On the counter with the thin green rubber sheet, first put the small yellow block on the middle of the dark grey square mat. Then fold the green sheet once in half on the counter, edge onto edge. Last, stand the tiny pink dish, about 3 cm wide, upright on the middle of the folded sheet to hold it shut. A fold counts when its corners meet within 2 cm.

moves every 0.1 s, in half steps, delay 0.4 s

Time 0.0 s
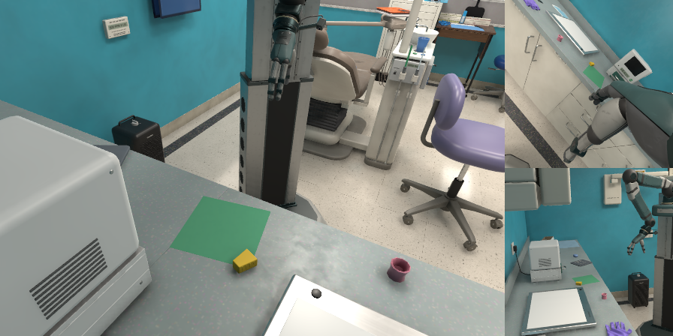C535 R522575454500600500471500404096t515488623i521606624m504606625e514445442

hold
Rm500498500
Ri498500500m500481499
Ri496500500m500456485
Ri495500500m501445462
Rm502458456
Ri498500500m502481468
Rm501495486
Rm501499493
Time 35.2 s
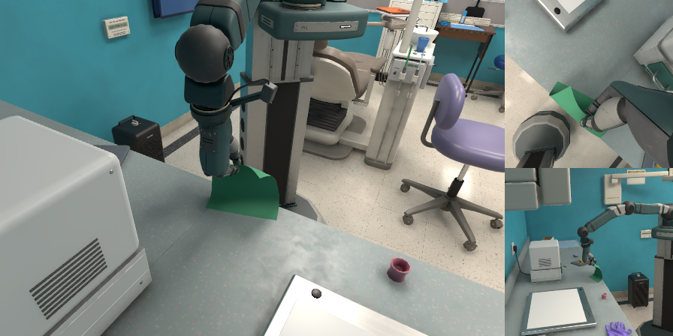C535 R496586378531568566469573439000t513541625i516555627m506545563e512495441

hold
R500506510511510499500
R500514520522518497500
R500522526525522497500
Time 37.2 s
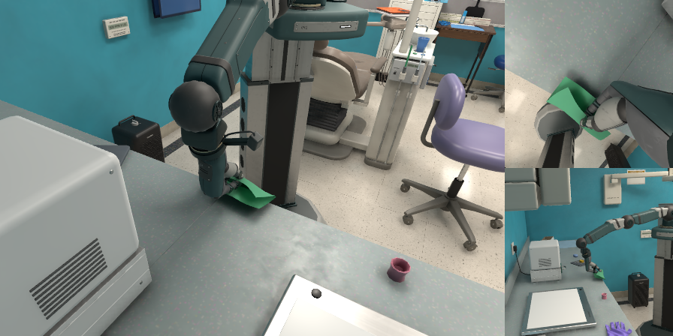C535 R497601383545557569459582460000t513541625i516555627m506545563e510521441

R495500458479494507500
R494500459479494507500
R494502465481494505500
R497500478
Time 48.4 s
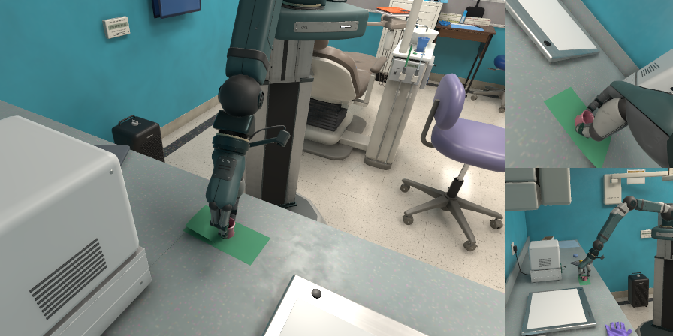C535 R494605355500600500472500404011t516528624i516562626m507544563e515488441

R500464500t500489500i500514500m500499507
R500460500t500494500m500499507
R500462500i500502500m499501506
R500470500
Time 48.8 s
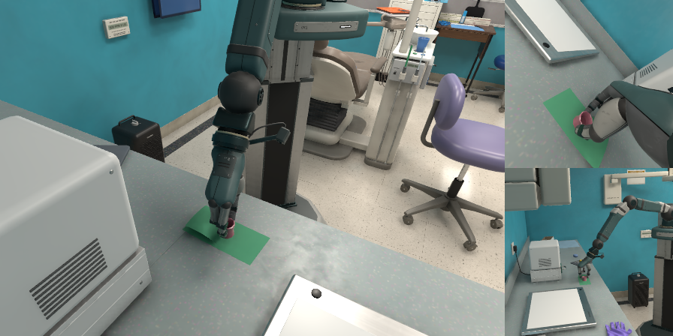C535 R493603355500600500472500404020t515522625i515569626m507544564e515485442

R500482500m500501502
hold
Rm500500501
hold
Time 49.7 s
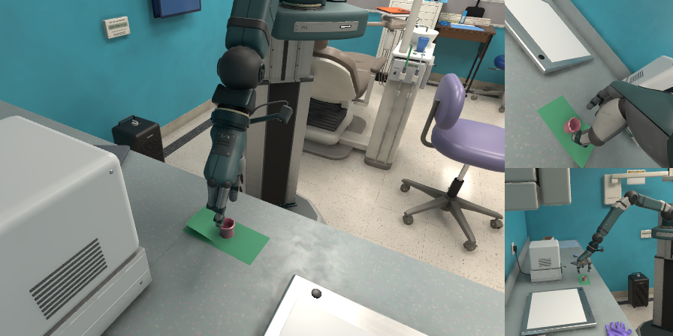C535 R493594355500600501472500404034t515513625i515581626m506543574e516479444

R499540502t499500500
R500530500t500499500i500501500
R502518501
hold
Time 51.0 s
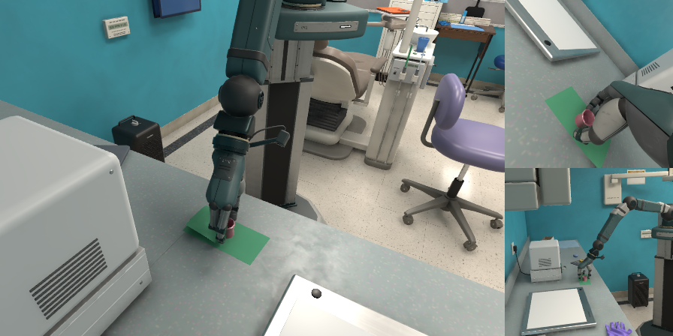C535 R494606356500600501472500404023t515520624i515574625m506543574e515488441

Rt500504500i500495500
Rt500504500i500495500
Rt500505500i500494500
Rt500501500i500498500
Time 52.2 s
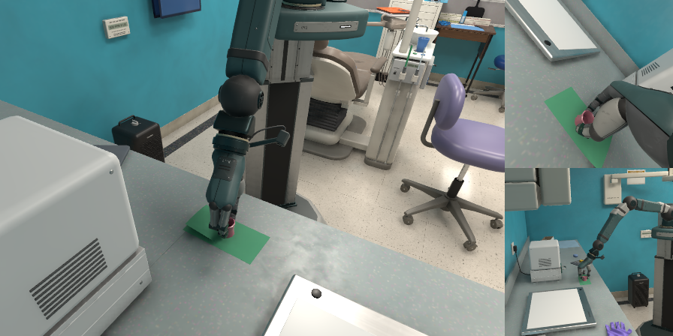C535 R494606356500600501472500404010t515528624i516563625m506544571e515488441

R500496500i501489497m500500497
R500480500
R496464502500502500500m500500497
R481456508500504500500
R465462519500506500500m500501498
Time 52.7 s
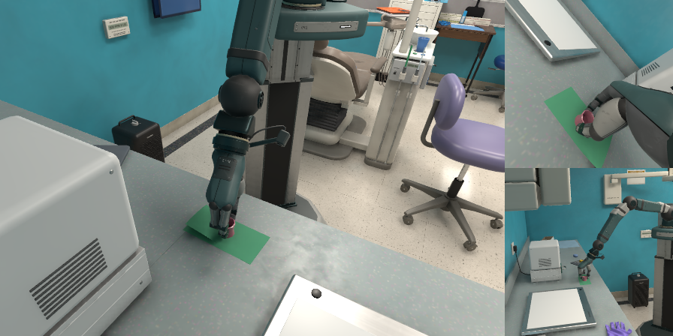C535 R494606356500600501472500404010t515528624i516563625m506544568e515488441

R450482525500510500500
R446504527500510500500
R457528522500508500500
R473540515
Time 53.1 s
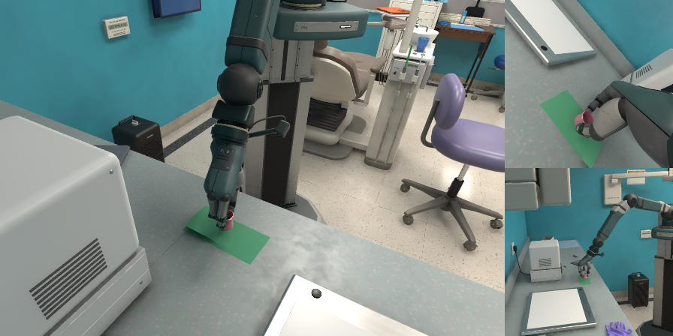C535 R491599357500600500470500404010t515528624i516563625m506544564e514481444

R487538507500502500500
R493528502
R496514502
R499506502500500500500
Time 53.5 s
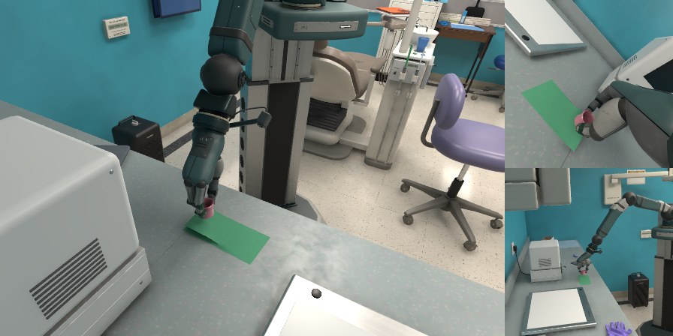C535 R482601362500600500465500406010t515528624i516563625m506545563e509483445

hold
hold
hold
hold
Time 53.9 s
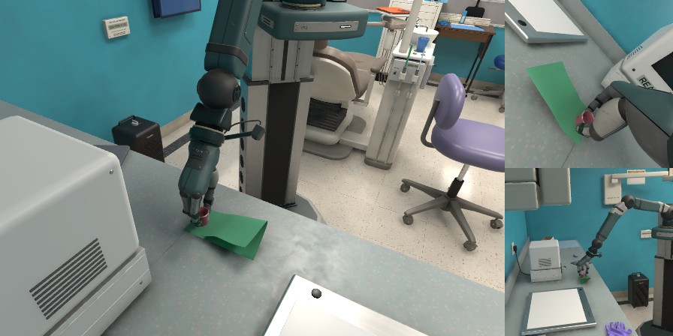C535 R481606362500600500464500407010t515528624i516563625m506545563e508486444

hold
hold
R500484500
R504468498
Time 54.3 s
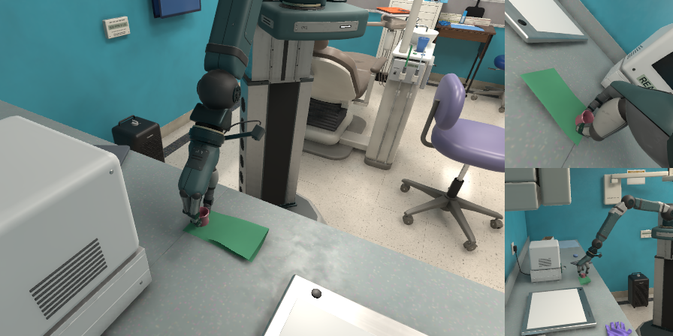C535 R481606362500600500464500407010t515528624i516563625m506545563e508486444

R517462491500498500500
R532468482500494500500
R544486476500492500500
R545502474500490500500
R536522483
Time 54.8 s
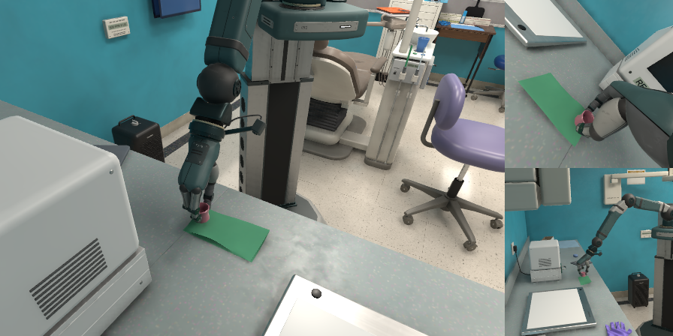C535 R482601362500600500465500406010t515528624i516563625m506545563e509483445

R520532490500496500500
R508532496
R502522497
R502514501
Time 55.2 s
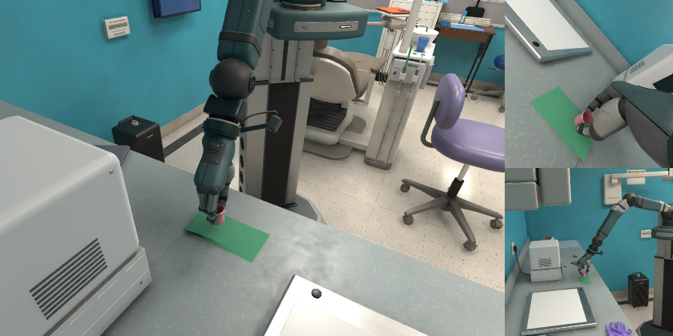C535 R490601357500600500470500405010t515528624i516563625m506545563e513484443

hold
hold
hold
hold
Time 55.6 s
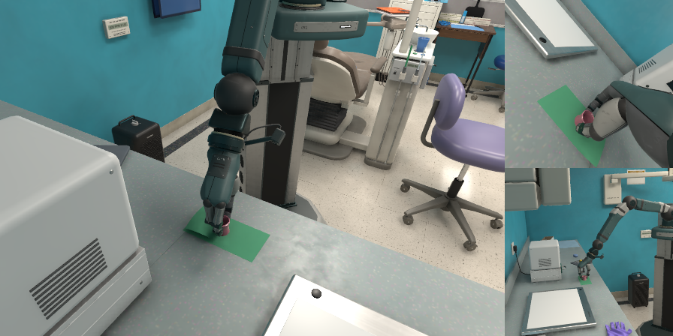C535 R491606357500600500471500404010t515528624i516563625m506545563e514488442

hold
hold
hold
hold
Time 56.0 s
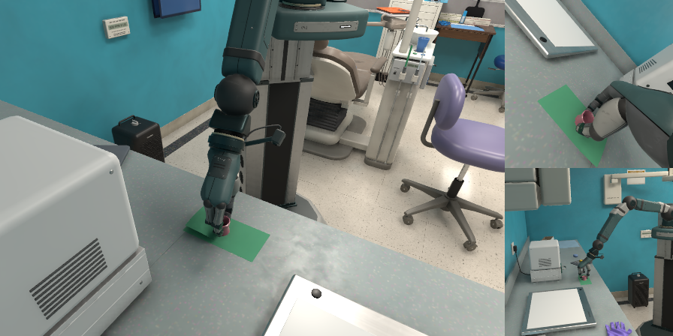C535 R491606357500600500471500404010t515528624i516563625m506545563e514488442

R500500500t501508498i501493498
R500496500t500502500i500498500
R500494500t500499500i500501500
R500490500t500496500i500503500
R500478500t500495500i500506500m500500501
R500462500t500483500i500519500m500499505
R500442503t500484500i500518500m500500506
R503430510m500500506
R509428527t500495500m500500506
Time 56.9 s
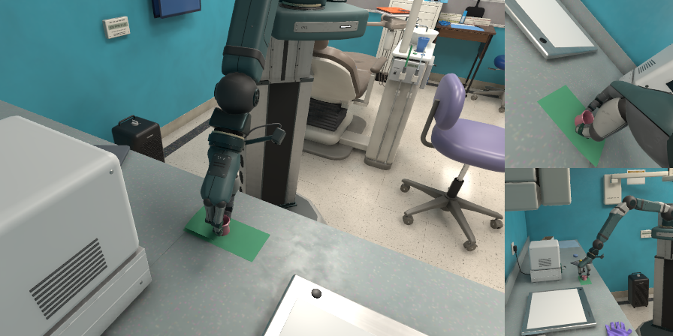C535 R491604357500600500471500404014t515526624i516565625m506545563e514486442

R513432545
R517442556
R516452561m500500501
R514464551
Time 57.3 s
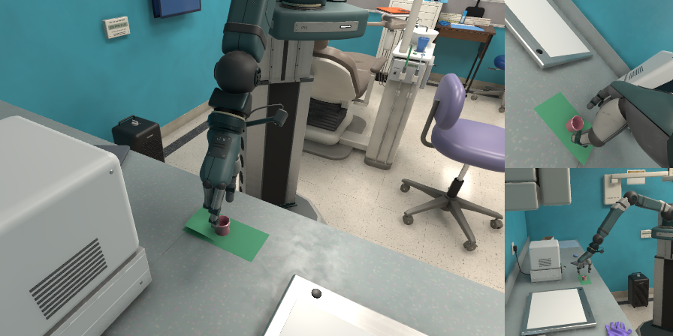C535 R492592358500600500471500404039t515510625i516584626m506544570e515474446

R511474539
R507488521m500500501
R502496507
R500500500
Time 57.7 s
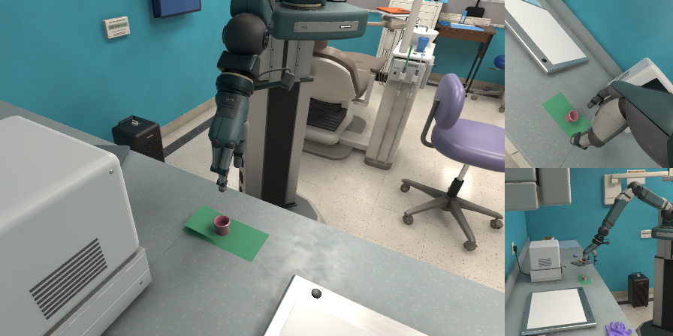C535 R495581370500600500471500404040t515509625i516584625m506544574e517460454

hold
hold
hold
hold
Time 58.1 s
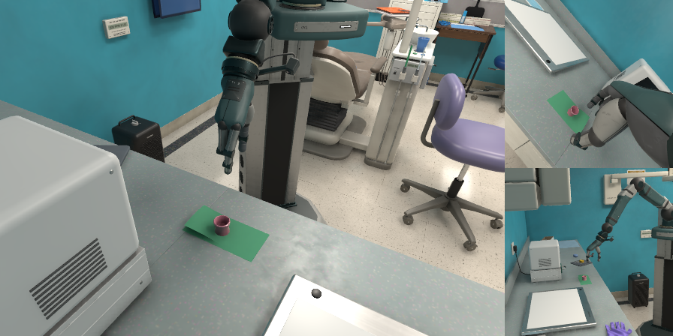C535 R496578373500600500471500404040t515509625i516584625m506544574e518458456

hold
hold
hold
hold
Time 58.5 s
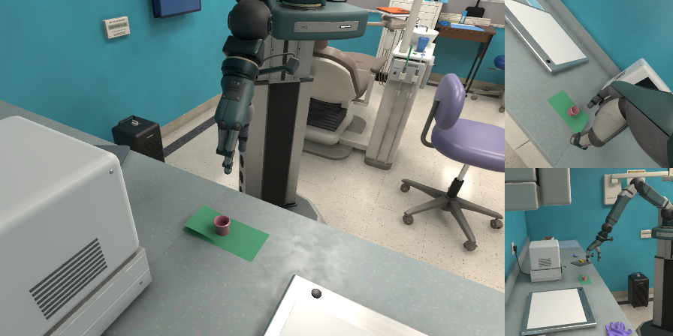C535 R496578373500600500471500404040t515509625i516584625m506544574e518458456

hold
hold
hold
hold
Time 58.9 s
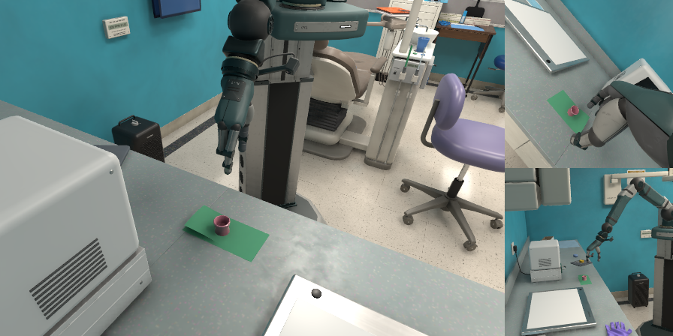C535 R496578373500600500471500404040t515509625i516584625m506544574e518458456

done
